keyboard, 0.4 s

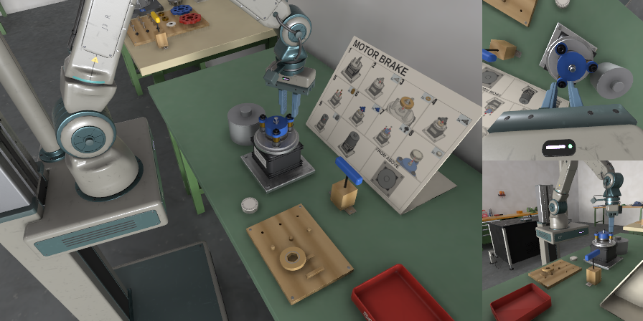R 81 551 742, -1 100 0, -87 -1 50, 21. Base. Camera 737, -6 70 72, 100 8 0

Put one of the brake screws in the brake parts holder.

> f5 e1
